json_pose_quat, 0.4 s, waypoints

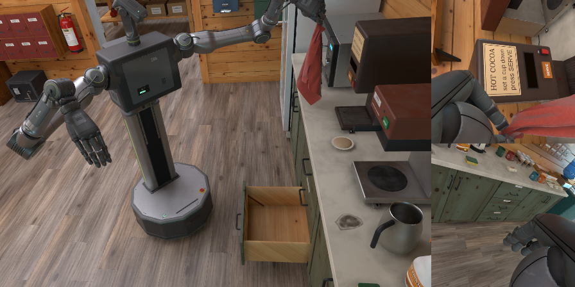R 568 -451 1247, 0 0 -100, 100 0 0, 114, tips 18 -13 147, 25 124 148, 5 125 149, -15 125 145, -33 123 122. L 625 718 1385, 7 69 -72, -100 9 -1, 0, tips 15 -44 149, 20 -61 149, 7 -53 75, -12 -51 66, -26 -50 61. Camera 1554 -623 1947, -64 44 -63, 63 77 -10
{"right": {"position": [0.568, -0.451, 1.247], "rotation": [0.001, -0.707, -0.707, 0.001], "gripper": 0.114, "thumb": [0.018, -0.013, 0.147], "index": [0.025, 0.124, 0.148], "middle": [0.005, 0.125, 0.149], "ring": [-0.015, 0.125, 0.145], "little": [-0.033, 0.123, 0.122]}, "left": {"position": [0.625, 0.718, 1.385], "rotation": [0.280, -0.627, 0.682, 0.252], "gripper": 0.000, "thumb": [0.015, -0.044, 0.149], "index": [0.020, -0.061, 0.149], "middle": [0.007, -0.053, 0.075], "ring": [-0.012, -0.051, 0.066], "little": [-0.026, -0.050, 0.061]}}

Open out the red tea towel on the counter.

{"right": {"position": [0.567, -0.450, 1.247], "rotation": [0.000, -0.707, -0.707, 0.001]}, "left": {"position": [0.512, 0.855, 1.394], "rotation": [0.186, -0.793, 0.503, 0.290], "thumb": [0.019, -0.061, 0.144], "index": [0.022, -0.046, 0.144], "little": [-0.025, -0.049, 0.061]}}
